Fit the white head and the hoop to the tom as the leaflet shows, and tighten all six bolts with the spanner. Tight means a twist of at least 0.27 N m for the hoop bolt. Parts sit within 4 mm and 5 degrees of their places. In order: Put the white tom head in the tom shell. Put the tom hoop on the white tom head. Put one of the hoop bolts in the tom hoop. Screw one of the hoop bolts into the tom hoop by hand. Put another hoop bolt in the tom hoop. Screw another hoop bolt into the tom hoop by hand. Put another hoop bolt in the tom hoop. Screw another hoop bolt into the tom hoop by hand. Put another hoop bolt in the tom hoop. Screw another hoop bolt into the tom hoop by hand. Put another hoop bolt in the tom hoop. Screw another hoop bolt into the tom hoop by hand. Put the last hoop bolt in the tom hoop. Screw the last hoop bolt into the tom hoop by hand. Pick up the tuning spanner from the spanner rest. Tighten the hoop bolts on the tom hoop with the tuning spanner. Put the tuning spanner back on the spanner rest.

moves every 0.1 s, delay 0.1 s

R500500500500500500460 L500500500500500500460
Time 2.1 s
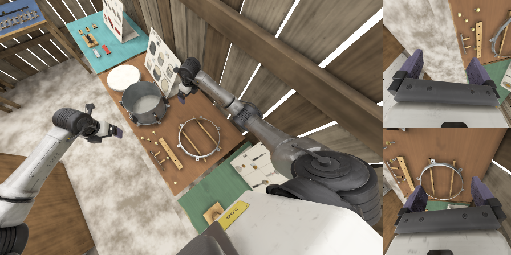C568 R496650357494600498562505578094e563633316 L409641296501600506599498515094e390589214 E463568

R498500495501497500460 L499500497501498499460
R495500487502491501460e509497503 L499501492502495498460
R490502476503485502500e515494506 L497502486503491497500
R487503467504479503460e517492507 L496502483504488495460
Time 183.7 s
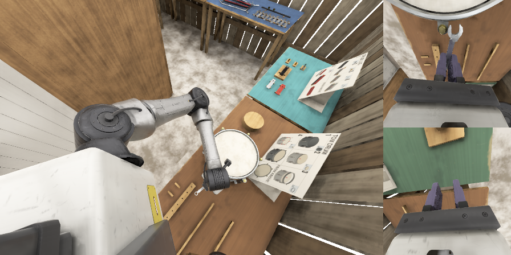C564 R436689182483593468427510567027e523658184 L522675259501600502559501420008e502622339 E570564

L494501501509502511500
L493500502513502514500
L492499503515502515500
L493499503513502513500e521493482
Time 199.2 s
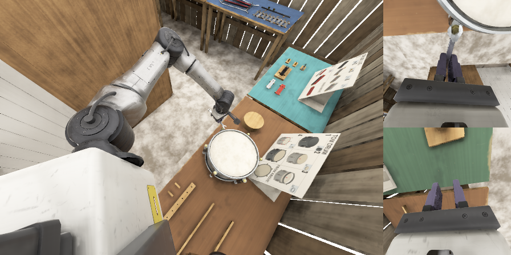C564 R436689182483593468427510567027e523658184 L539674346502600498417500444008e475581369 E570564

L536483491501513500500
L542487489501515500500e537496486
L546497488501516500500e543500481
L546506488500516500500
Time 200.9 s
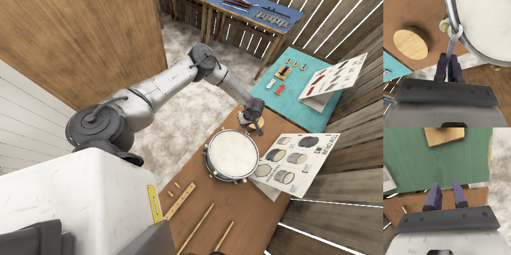C564 R436690182483593468427510567027e523658184 L576675338513599504402514485008e505585354 E570564

L506499504506501483500
L503499503504500488500
L502501501503500492500
L500503501502500494500
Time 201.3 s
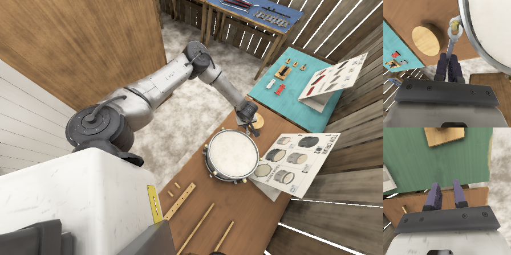C564 R436690182483593468427510567027e523658184 L578675340535593511408536487008e500585358 E570564

L500504500
L500504500
L503502500
L504501501500500501500
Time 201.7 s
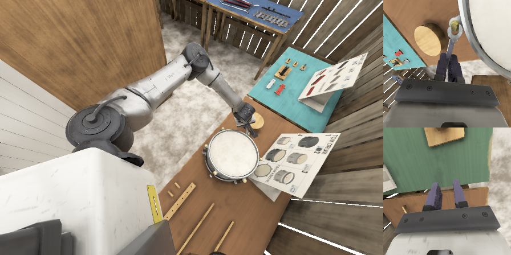C564 R436690182483593468427510567027e523658184 L578677340538591513409540488008e499587358 E570564

L503501502498500507500
L503502503495500514500
L503502502493499517500
L502503502493498516500e518501487
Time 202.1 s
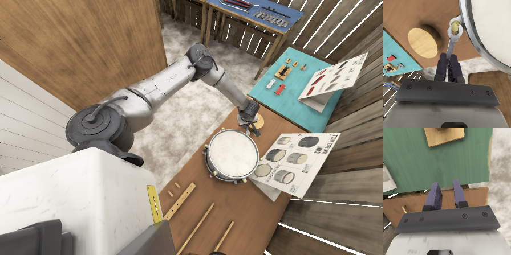C564 R436690182483593468427510567027e524658184 L579678340525597507404525488008e503586356 E570564

L502503501494498516500
L502503501494499515500
L501503499496499509500
L501502499499499503500
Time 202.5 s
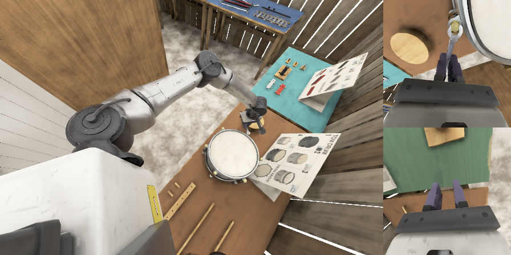C564 R436689182483593468427510567027e523658184 L579679340502600497401501486008e510588350 E570564

L504501500500505500500
L507501500500512500500
L509500500501515500500
L509500500501516500500
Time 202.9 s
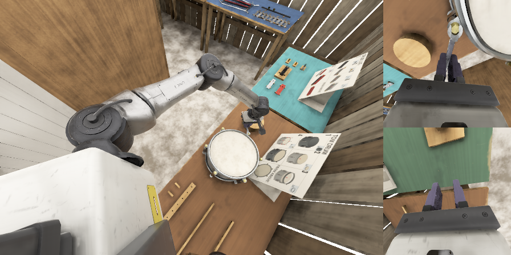C564 R436689182483593468427510567027e523658184 L581679340500600496400500498008e512590348 E570564

L509500499500516500500
L509500499500515500500
L509500498500515499500
L508500498500514499500
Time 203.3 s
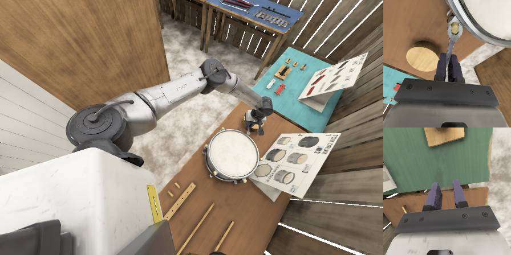C564 R436689182483593468427510567027e523658184 L585679340499600497402500522008e514592345 E570564

L505500498500509499500
hold
L501500500500500500500
hold
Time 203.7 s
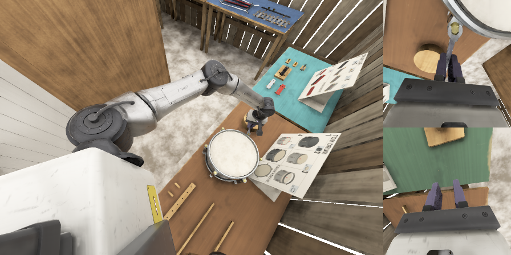C564 R436689182483593468427510567027e523658184 L586679339500600497406501533008e516592343 E570564

hold
L504500498500507500500
L508500497500515500500
L510500495500519500500
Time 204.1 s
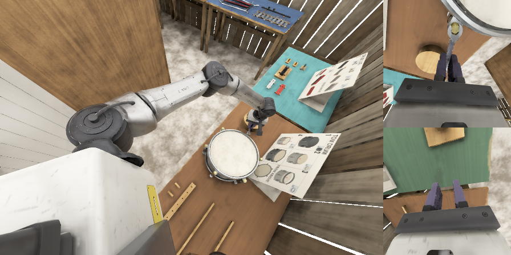C564 R436689182483593468427510567027e523658184 L588679339499600497408500540008e516593342 E570564

L509500495500519499500
L508500495500518499500
L507500494500518500500
L507500493500519500500
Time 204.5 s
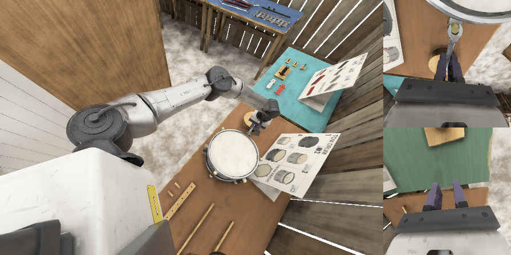C564 R436689182483593468427510567027e523658184 L591679337498600497423500564008e519594339 E570564

L507500492500519500500
L506500492500519500500
L505500492500518500500
L505501492499518500500
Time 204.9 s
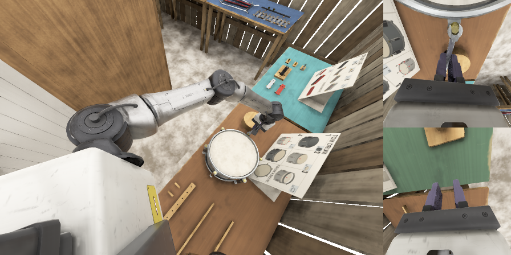C564 R436689182484593468427510567027e523658184 L594679333497600498445500584008e522595335 E570564

L504501491499519500500
L503500491500519500500
L503500492500518499500
L502500492500518500500
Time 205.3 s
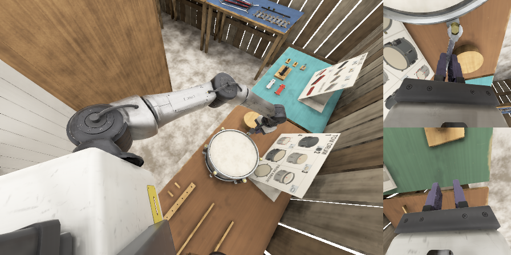C564 R436689182484593468427510567027e523658184 L596679330497600499471500596008e524596332 E570564

L502500491500518500500
L501500494500512500500
L500500499
hold
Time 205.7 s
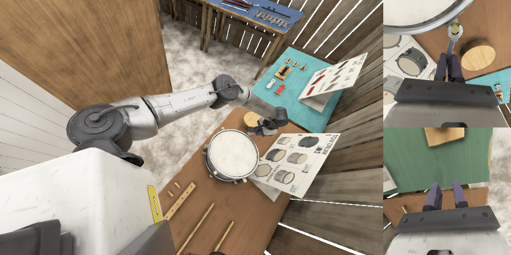C564 R436689182483593468427510567027e523658184 L597679326497600499491500600008e525596331 E570564

hold
L500498502500497500500
L500496504500494500500
L499492504500494500500
L498488503501495500500
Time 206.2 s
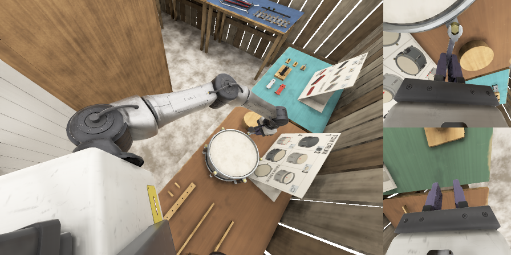C564 R436689182483593468427510567027e523658184 L597679327497600499486501599008e524596331 E570564

L495486504501491500500
L492485506500484500500e493483515
L488483510500475500500
L485482513500467499500
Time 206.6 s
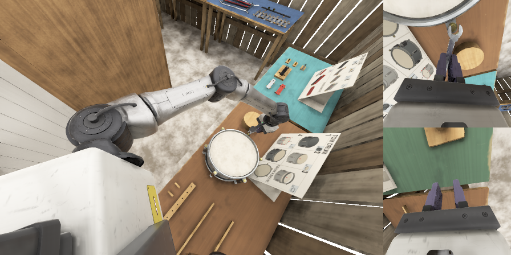C564 R436689182483593468427510567027e523658184 L595673329497600499471500596008e522591336 E570564

L482491515500462499500
L481503516500460500500
L482512514500464500500
L486515511501471500500
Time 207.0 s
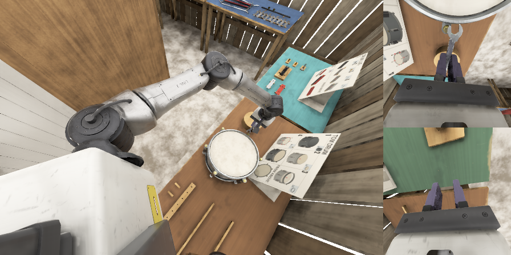C564 R436689182483593468427510567027e523658184 L587669335499600499426500567008e515586345 E570564

L490513508501479500500
L494510505500487499500
L497505503500494499500
L499501501500498500500
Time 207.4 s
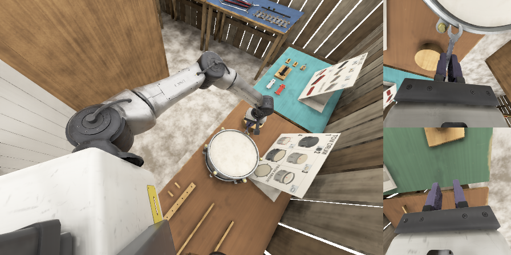C564 R436689182483593468427510567027e523658184 L582675339500600499408500539008e512588348 E570564

hold
hold
L503500500499500493500
L505499500498499486500
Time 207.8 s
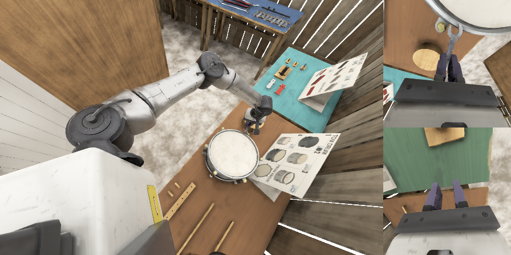C564 R436689182483593468427510567027e523658184 L582675340500600499407500537008e512588348 E570564

L505500501496499481500
L507499501495499479500
L505499500496499482500
L503499500498499487500
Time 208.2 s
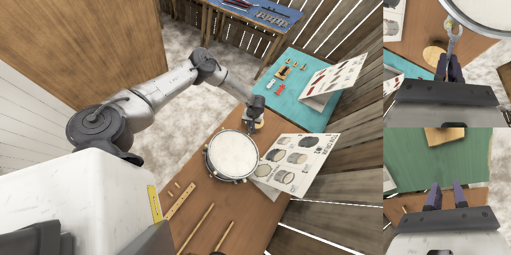C564 R436689182483593468427510567027e523658184 L585675340525597494410525535008e504588354 E570564

L502500499499500491500
L501503500499500495500
L500505500499500497500e500500500
L500505500e502500499
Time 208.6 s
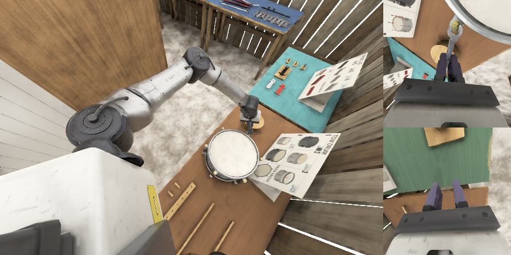C564 R436689182483593468427510567027e523658184 L586675339539592492414539534008e500589357 E570564

L502502500
L504501500500500502500
L504501500501500508500
L503502500502500515500
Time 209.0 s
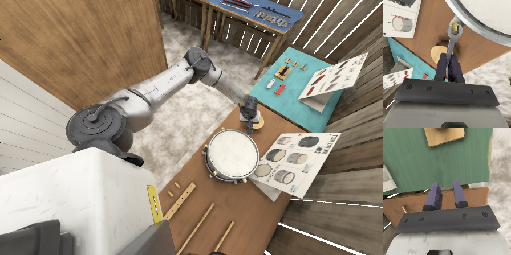C564 R436689182483593468427510567027e523658184 L587677340539592492414539534008e501590356 E570564

L502502500503499517500
L502503500503499518500
L501504500502499518500
L501503499502500517500
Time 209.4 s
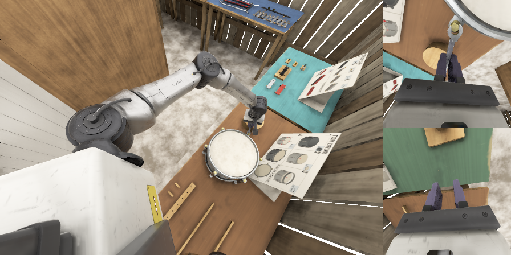C564 R436689182483593468427510567027e523658184 L587678340515599495408516535008e510590349 E570564

L500502499502499510500
L499502499501499504500
hold
L500501499
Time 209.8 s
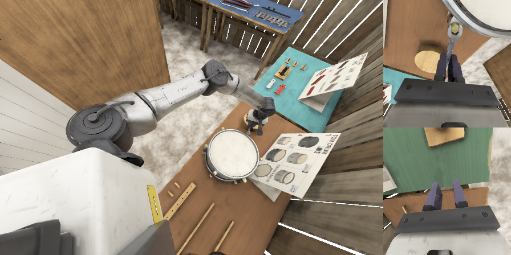C564 R436689182483593468427510567027e523658184 L587679339499600497406500534008e516592343 E570564

hold
hold
L504500499500508500500
L508500497500517500500
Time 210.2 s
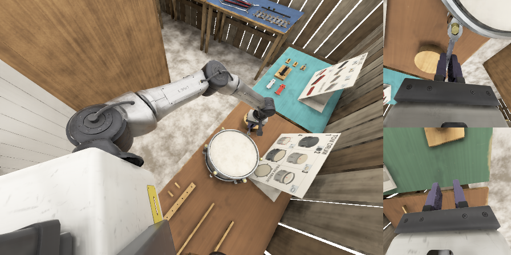C564 R436689182483593468427510567027e523658184 L587679339499600497407500536008e516592343 E570564

L509500495500520500500
L508500494500519499500
L508500494500519499500
L508500493500519500500
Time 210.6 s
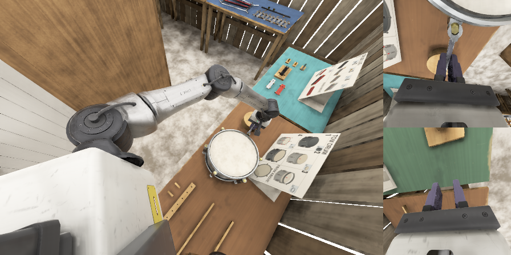C564 R436689182484593468427510567027e523658184 L591679337499600497421501561008e519594339 E570564

L507500493500519500500
L507500492500519500500
L506500492500519500500
L506500491500519500500
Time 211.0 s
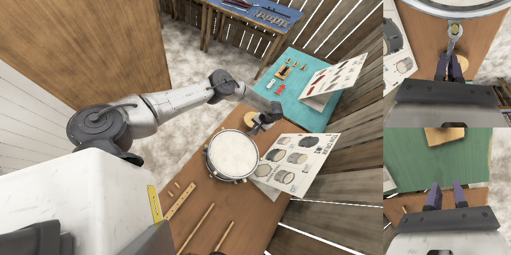C564 R436689182484593468427510567027e523658184 L594679334497600498442500582008e522595335 E570564

L505500491499519500500
L504500491499519500500
L503499490500519499500
L503500490500518500500
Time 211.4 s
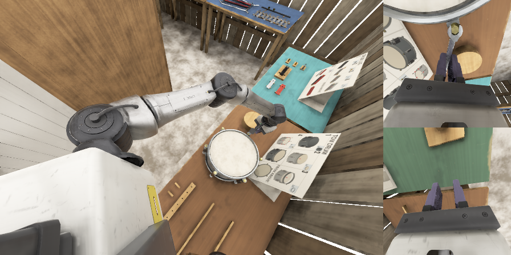C564 R436689182483593468427510567027e523658184 L596679330497600499469500595008e524596332 E570564

L501500494499511500500
hold
hold
hold
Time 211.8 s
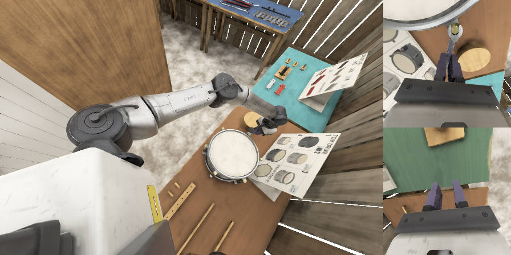C564 R436689182483593468427510567027e523658184 L597679328497600499482501598008e524596332 E570564

L500500497500505500500
L500500495500509500500
L500500494500511500500
L500500495500510500500
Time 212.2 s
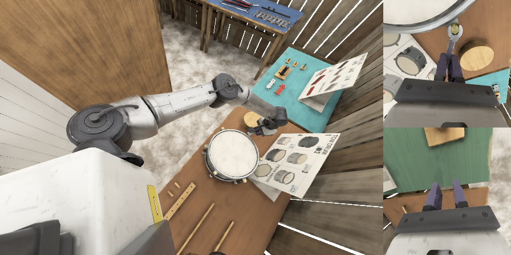C564 R436689182484593468427510567027e523658184 L597679327497600499490500599008e524596331 E570564

L500500496500507500500
hold
hold
L500500502499496501500
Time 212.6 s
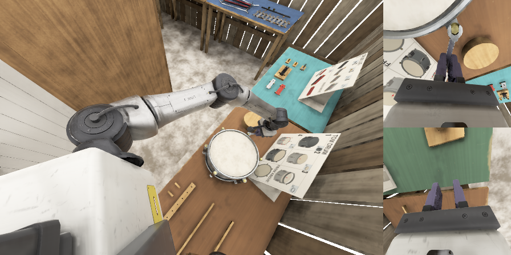C564 R436689182483593468427510567027e523658184 L597679325497600500497500600008e525596331 E570564

L500499504499492501500
L500495503500493500500
L500490501
L501487497500497500500
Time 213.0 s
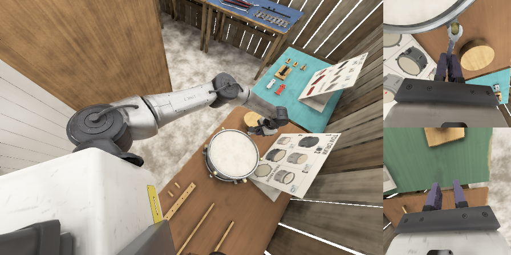C564 R436689182483593468427510567027e523658184 L597678327497600499489501599008e525596331 E570564

L501486492500495500500
L502483484500492500500e502485502
L503482475500489500500e506483498
L505487464500485499500
